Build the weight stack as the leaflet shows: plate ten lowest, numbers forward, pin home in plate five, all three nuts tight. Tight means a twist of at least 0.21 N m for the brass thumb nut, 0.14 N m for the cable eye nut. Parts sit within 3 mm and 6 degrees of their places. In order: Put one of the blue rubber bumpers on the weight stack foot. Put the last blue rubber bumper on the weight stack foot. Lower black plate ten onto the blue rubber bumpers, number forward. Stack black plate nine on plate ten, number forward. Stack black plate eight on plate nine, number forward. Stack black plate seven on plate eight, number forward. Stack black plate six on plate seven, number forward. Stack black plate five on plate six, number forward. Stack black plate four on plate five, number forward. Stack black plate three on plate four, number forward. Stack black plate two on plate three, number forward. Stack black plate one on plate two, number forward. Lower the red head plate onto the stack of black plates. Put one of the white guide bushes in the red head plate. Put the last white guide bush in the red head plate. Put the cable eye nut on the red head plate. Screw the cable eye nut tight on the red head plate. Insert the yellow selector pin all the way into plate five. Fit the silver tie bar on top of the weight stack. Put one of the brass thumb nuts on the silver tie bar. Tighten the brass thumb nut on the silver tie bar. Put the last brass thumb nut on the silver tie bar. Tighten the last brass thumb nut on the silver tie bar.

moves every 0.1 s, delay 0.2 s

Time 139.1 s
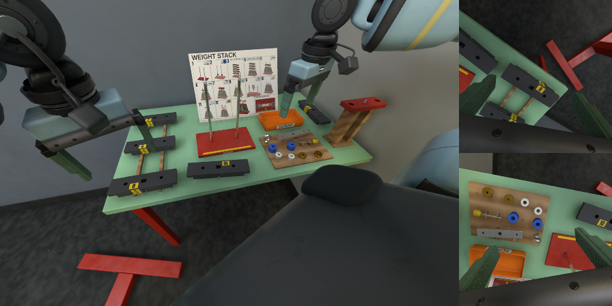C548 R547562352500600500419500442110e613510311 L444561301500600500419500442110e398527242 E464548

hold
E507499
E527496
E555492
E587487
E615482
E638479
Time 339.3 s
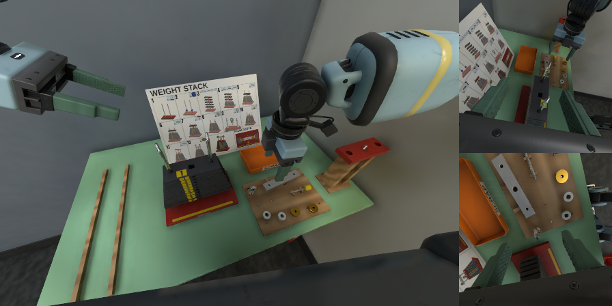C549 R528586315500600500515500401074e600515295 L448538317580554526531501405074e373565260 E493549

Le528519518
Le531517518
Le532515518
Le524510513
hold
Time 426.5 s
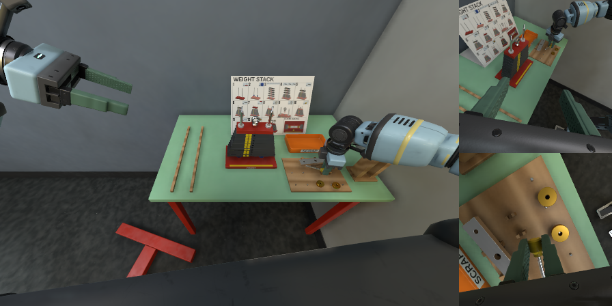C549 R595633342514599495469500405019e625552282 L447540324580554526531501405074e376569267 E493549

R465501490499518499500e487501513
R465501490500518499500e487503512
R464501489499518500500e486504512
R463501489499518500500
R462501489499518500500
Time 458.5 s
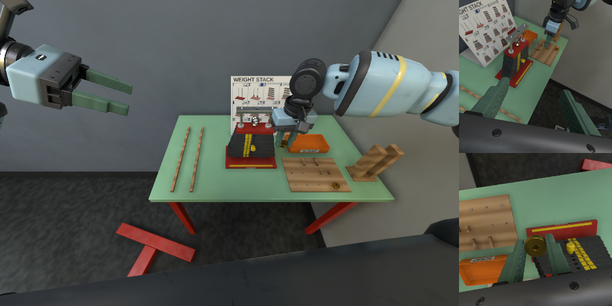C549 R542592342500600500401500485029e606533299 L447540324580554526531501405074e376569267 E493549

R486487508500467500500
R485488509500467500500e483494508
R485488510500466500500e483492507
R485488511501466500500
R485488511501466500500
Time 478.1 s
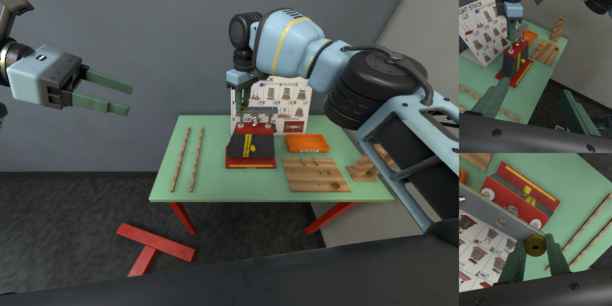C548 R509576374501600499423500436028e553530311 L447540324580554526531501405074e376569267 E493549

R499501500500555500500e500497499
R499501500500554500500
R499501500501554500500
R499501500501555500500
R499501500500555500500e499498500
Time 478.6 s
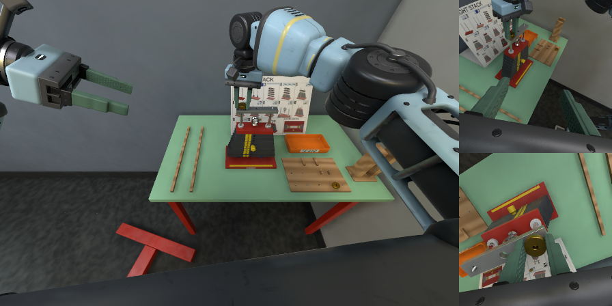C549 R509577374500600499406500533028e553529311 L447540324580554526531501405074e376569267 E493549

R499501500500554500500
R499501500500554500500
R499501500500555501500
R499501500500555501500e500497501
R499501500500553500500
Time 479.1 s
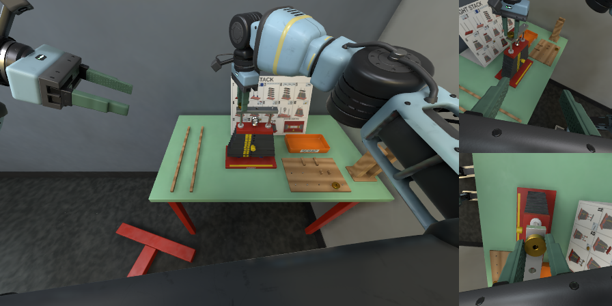C549 R509577374500600500480500598028e554529311 L447540324580554526531501405074e376569267 E493549

R499501500500543500500
R499501500500531500500
R499501500500517500500
hold
hold
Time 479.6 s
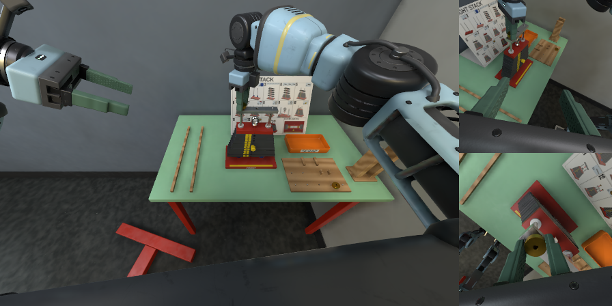C549 R509577374500600500555500584028e554528311 L447540324580554526531501405074e376569267 E493549

R499501500500499500515
R499501500500499500509
hold
hold
R500499500500498500500
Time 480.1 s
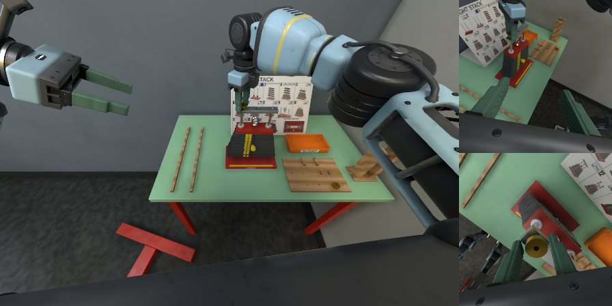C549 R509577374500600500556500583037e554528311 L447540324580554526531501405074e376569267 E493549

R500499500500489500500
R500500500500477500500
R501500501500462500500
R500500501500451500500e499499499
R500500500500446500500
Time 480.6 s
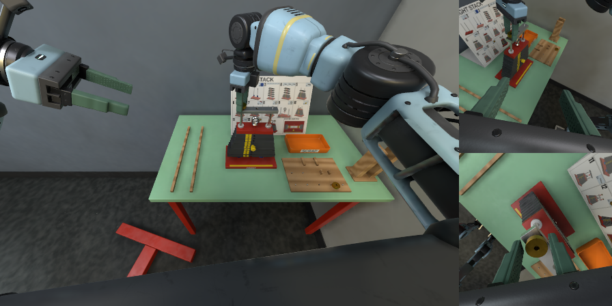C549 R509577374500600500534500594037e554529311 L447540324580554526531501405074e376569267 E493549

R500500500500445500500
R501500500500446500500
R500500500500446500500e501499499
R501500500500445500500
R500499499500445500500
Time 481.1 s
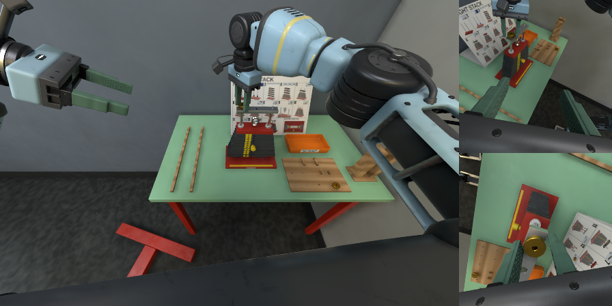C549 R509577374500600500439500579037e554529311 L447540324580554526531501405074e376569267 E493549

R500500500500445500500
R500500500500445500500
R500501500500446500500e498499501
R500500500500446500500
R499500500500445500500
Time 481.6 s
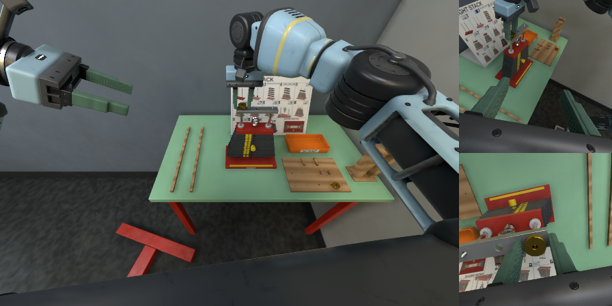C549 R509577373500600500401500488037e554530311 L447540324580554526531501405074e376569267 E493549

R500501500500445500500
R500500501500445500500
R501499501500446499500e498498499
R500500500500446500500
R500500500500445500500
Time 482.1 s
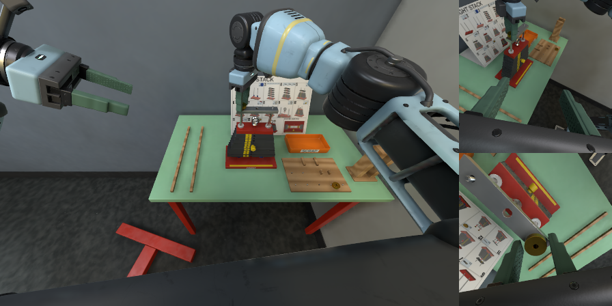C549 R509577374500600499460499408037e553531311 L447540324580554526531501405074e376569267 E493549

R500501500500445500500
R500501500501446500500e502499501
R500500500500446500500
R500499500500445500500
R499501500500445500500
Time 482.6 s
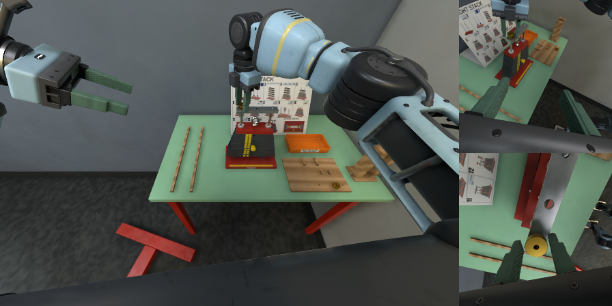C549 R509577374500600500557500418037e554531311 L447540324580554526531501405074e376569267 E493549

R500500500500446500500e502498499
R501500500500445500500
R501499500500447500500
R500500500500457500500
R499500500500469500500
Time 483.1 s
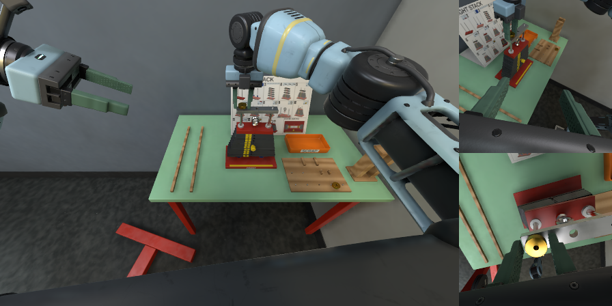C549 R509577374500600500600500507037e554531311 L447540324580554526531501405074e376569267 E493549

R500500500500483500500
R500500500500495500463
R500500500
R499500500500500500500
hold
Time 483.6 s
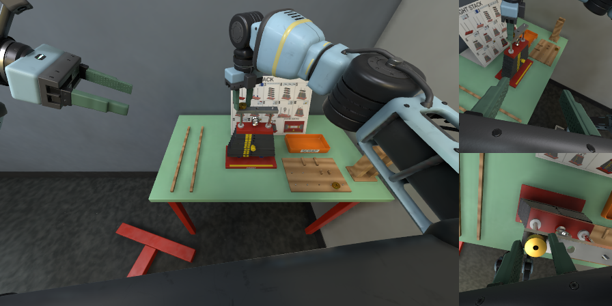C549 R509576374500600500590500544030e554531312 L447540324580554526531501405074e376569267 E493549

R499500500500502500500
R499500500500512500500
R499501500500524500500
R499501500500538500500e500497499
R499501500500549500500
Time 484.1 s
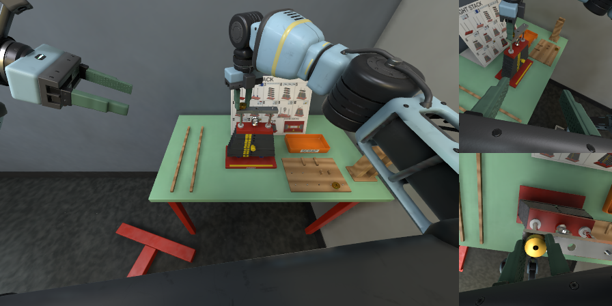C549 R509576374500600500594500533028e553532311 L447540324580554526531501405074e376569267 E493549

R499502499500553500500
R499502499500554500500
R499502499500555500500e500498500
R499502499500555500500
R499502500500555500500
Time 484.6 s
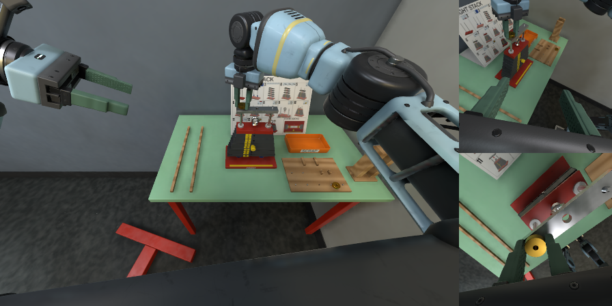C549 R509576374501600500583500444028e554531311 L447540324580554526531501405074e376569267 E493549

R499502500500555500500
R499502500500555500500
R499502500500555500500e501498499
R499502500500555500500
R499502500500555500500
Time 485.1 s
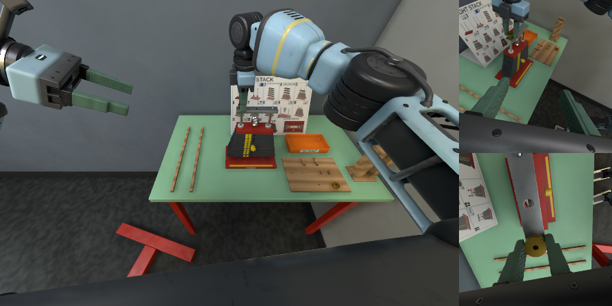C548 R510577374501600500495500400028e553531312 L447540324580554526531501405074e376569267 E493549

R499502500500555500500
R499502501500555500500e500498499
R499502501501555500500
R499502500501555500500
R499502500500555500500
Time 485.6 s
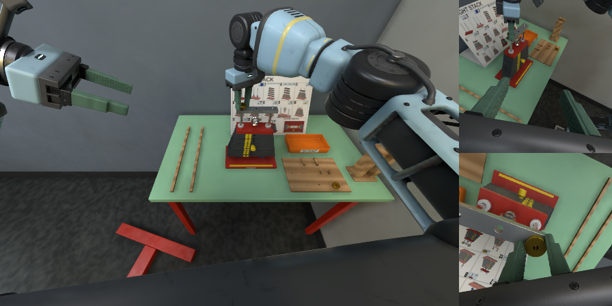C548 R509576373500600499412500453028e553530311 L447540324580554526531501405074e376569267 E493549

R499502501500555500500e499498499
R499502501500555500500
R499502501500555500500
R500502501500555500500
R500502500500555500500e501497500
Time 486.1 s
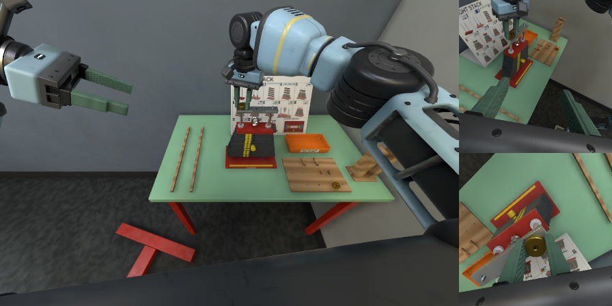C548 R509576373500600500414500551028e554529311 L447540324580554526531501405074e376569267 E493549

R500502500500555500500
R499502500500555500500
R500502500500555500500
R500502500500553500500
R500502500500543500500
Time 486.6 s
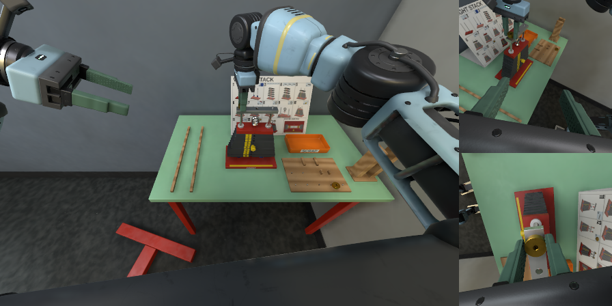C549 R509577374500600500500500600028e554529311 L447540324580554526531501405074e376569267 E493549

R500501500500531500500e501497499
R500501500500517500500
hold
hold
R500501500500500500514
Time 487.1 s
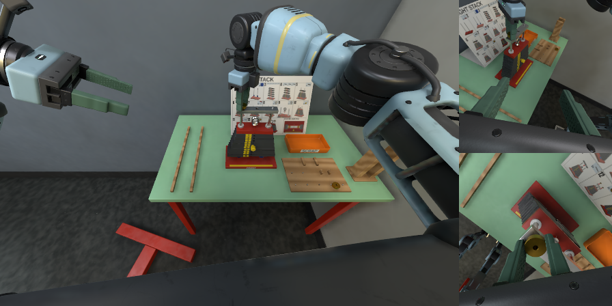C549 R509577374499600500556500583028e554528311 L447540324580554526531501405074e376569267 E493549

R500501500500500500509
R500501500
hold
R501500500500498500500
R500500500500489500500
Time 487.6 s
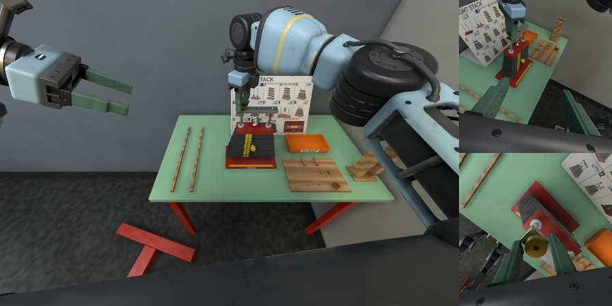C549 R509577374499600500556500583037e554528311 L447540324580554526531501405074e376569267 E493549

R500499500500476500500
R500499500500462500500
R500500500500451500500
R500500500500447500500e500499499
R500500500500446500500
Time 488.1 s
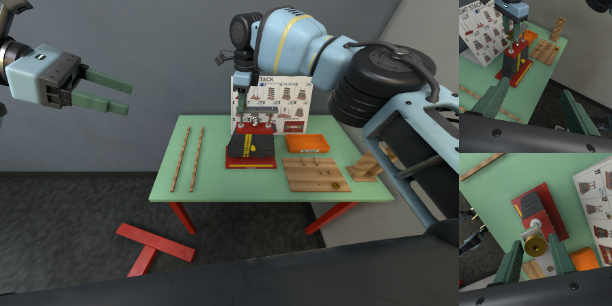C549 R509577374500600500515500599037e554529311 L447540324580554526531501405074e376569267 E493549

R499500500500445500500
R500501500500445500500
R500500500500446500500
R501500500500446500500e500499500
R500500500500446500500
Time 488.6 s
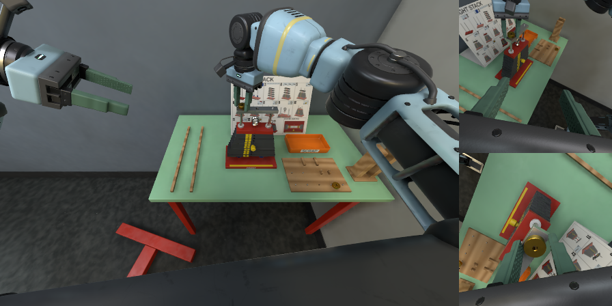C549 R509577374500600500423500564037e554530311 L447540324580554526531501405074e376569267 E493549

R500500500500445500500
R500501500500445500500
R500500500500446500500e500500500
R500500500500446500500
R499499500500445500500
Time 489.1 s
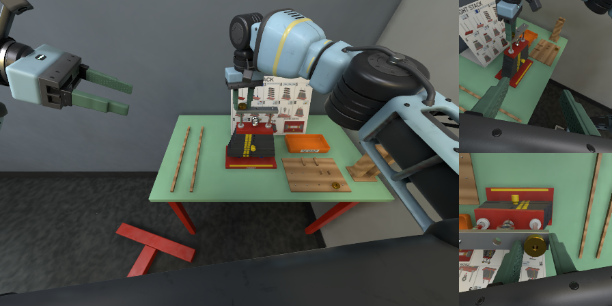C549 R509577374500600500405500468037e554530311 L447540324580554526531501405074e376569267 E493549

R500500500500445500500
R500500500500446500500e500498500
R501500500500446500500
R500499500500445500500
R499500500500445500500
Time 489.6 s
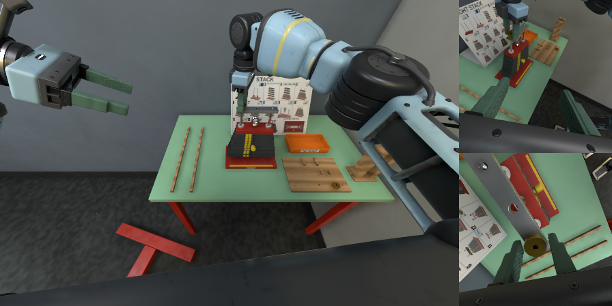C549 R509577373500600500479500402037e554530311 L447540324580554526531501405074e376569267 E493549

R499501500500446500500e498499500
R500500501500446500500
R500499501501445500500
R500501500500445500500
R501500500500446500500
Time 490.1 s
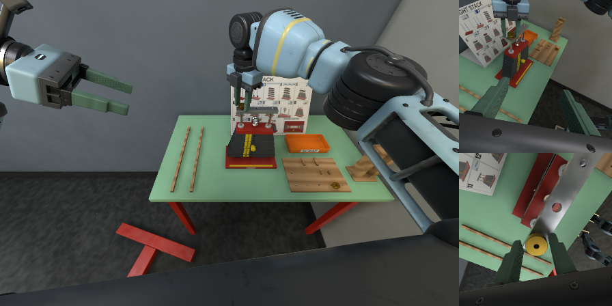C549 R509577374500600500573500431037e553531311 L447540324580554526531501405074e376569267 E493549

R500500500500446500500e502500499
R500500500500448500500
R500500500500457500500
R500501500500469500500
R500500500500483500500
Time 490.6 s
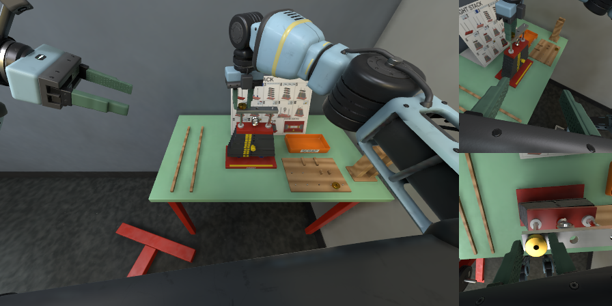C549 R509577374500600500597500523037e554531312 L447540324580554526531501405074e376569267 E493549

R500500500500494500463
hold
hold
hold
R499500500500503500500
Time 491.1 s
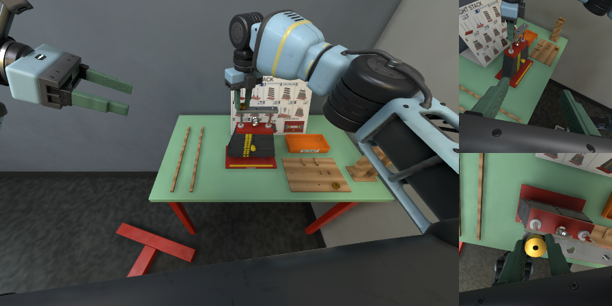C549 R509577374500600500590500544028e554532312 L447540324580554526531501405074e376569267 E493549

R500500500500513500500e501497499
R500501500500525500500
R500501500500540500500
R500501500500552500500
R499501500500557500500e500498499
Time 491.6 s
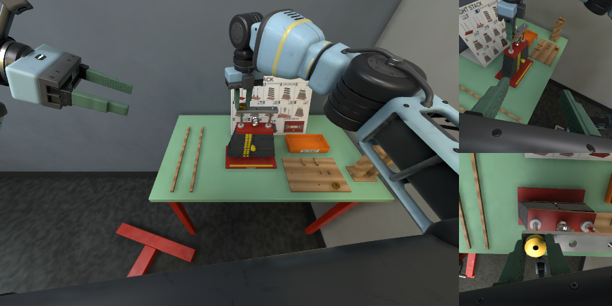C549 R509577374500600500598500518028e554531312 L447540324580554526531501405074e376569267 E493549

R499501500500558500500
R499501500500558500500
R499501500500559500500
R499501500500559500500e501499499
R499501500500558500500
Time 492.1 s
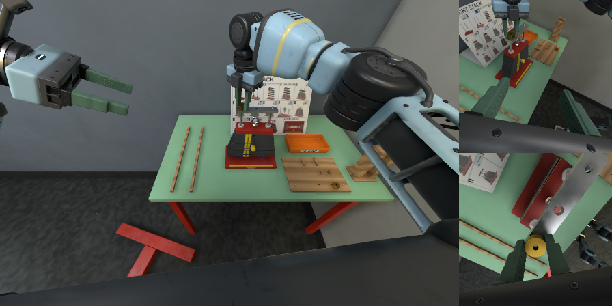C549 R509577374500600500563500422028e554531311 L447540324580554526531501405074e376569267 E493549

R499501500500558500500
R499501501500558500500e500499499
R499501501500558500500
R499501501500559500500
R499501501500559500500e499498500
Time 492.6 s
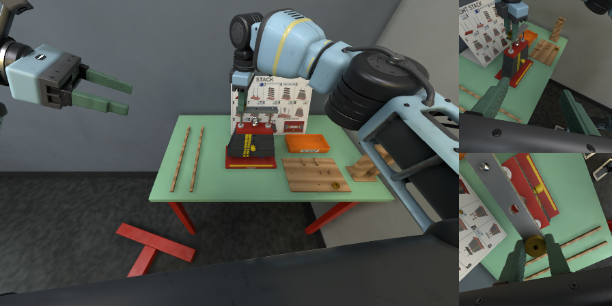C548 R509577374500600500459500409028e554531312 L447540324580554526531501405074e376569267 E493549

R499501501500558500500
R499501501500558500500
R499502501500559500500
R499501501500559500500e500497499
R499501501500559500500
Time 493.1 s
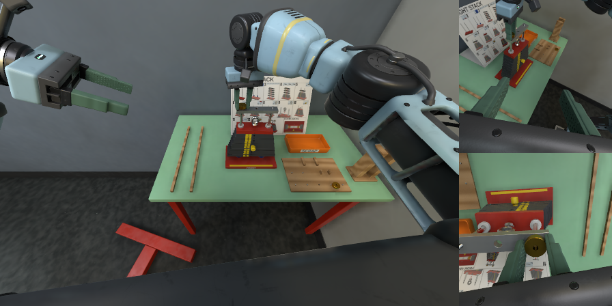C548 R509577373500600499400500494028e554530311 L447540324580554526531501405074e376569267 E493549

R499501501500560500500
R499501500500560500500
R499500500501559500500e502497501
R500500501500557500500
R500500501500547500500
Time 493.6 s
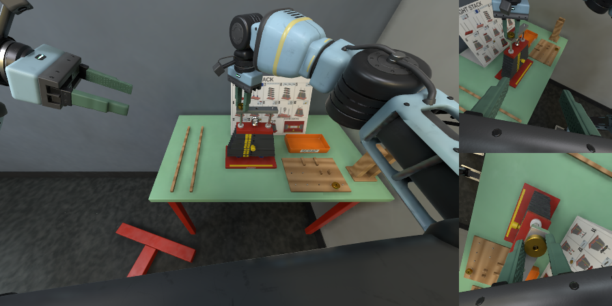C548 R509577374499600499440500580030e554530311 L447540324580554526531501405074e376569267 E493549

R500500501500534500500
R500500501500519500500
hold
hold
R500500501501509500500
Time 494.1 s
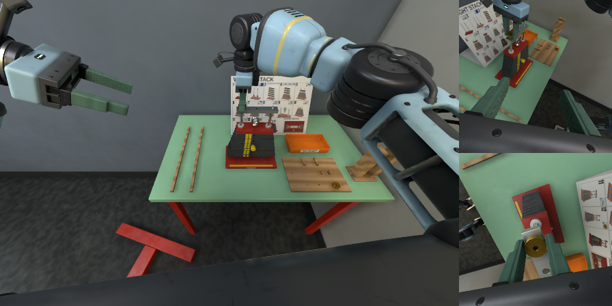C549 R509577374500600500511500599029e554529311 L447540324580554526531501405074e376569267 E493549

R500500500501518500500e501496500
R500500500500514500500
hold
hold
hold
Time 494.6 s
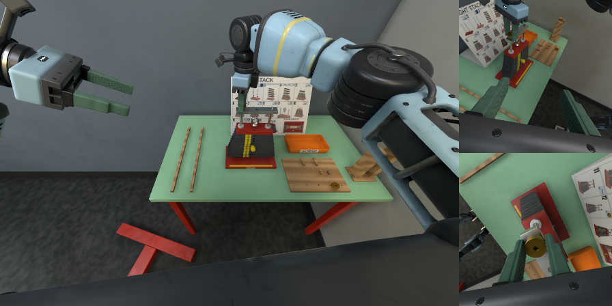C549 R509578374500600500527500596029e554529311 L447541325580554526531501405074e376569267 E493549

R500500500500501500514
R500500500500501500512
hold
hold
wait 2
R504489499
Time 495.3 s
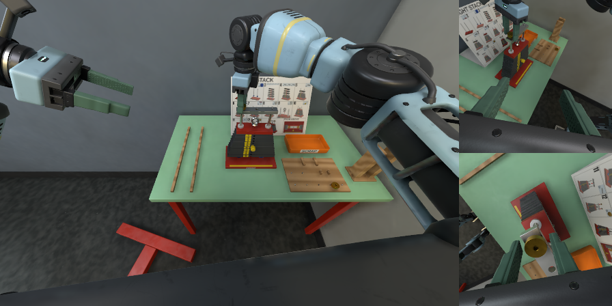C549 R509578374500600500528500596041e554529311 L447541325580554526531501405074e376569267 E493549

R510478496500498500500
R522472491500495500500
R533475486500492500500
R543480483500490500500e554487493
R547489480499488500500e555489490
